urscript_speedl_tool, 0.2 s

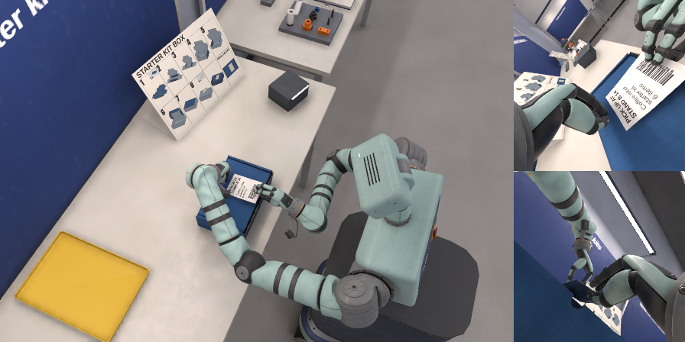R 9 1230 656, -82 34 46, -29 -94 17, 7, tips 13 25 105, 18 45 106, 4 45 105. L -104 1238 703, 1 100 3, -38 3 -93, 1, tips 13 -33 103, 17 -46 104, 4 -48 104. Base. Camera 2137, 0 86 51, 100 0 0

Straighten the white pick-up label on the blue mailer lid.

speedl(in_tool([0.002, -0.002, -0.002, 0.00, 0.00, 0.00]), a=5) # right
rq_move(246) # right
set_thumb([0.000, 0.014, 0.000]) # right
set_index([0.000, 0.000, 0.000]) # right
set_middle([-0.005, 0.006, 0.001]) # right
speedl(in_tool([0.002, -0.008, -0.043, 0.00, 0.00, 0.00]), a=5) # left
rq_move(229) # left
set_thumb([0.000, 0.000, 0.000]) # left
set_index([0.000, 0.000, 0.000]) # left
set_middle([0.000, 0.000, 0.000]) # left
set_base([0.000, 0.000, 0.00])
